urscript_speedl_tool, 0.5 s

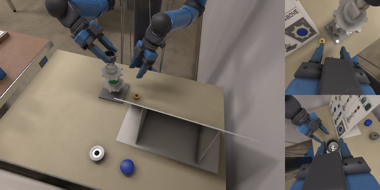R -98 449 480, 71 64 -29, -37 0 -93, 45. L 3 557 503, -38 90 -22, -50 0 87, 56. Base. Camera 689, 5 83 56, 100 -6 0

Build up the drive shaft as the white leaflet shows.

speedl(in_tool([-0.055, 0.000, 0.047, 0.00, 0.00, 0.00]), a=5) # right
rq_move(161) # right
speedl(in_tool([0.000, 0.000, 0.000, 0.00, 0.00, 0.00]), a=5) # left
rq_move(103) # left
set_base([0.000, 0.000, 0.000])
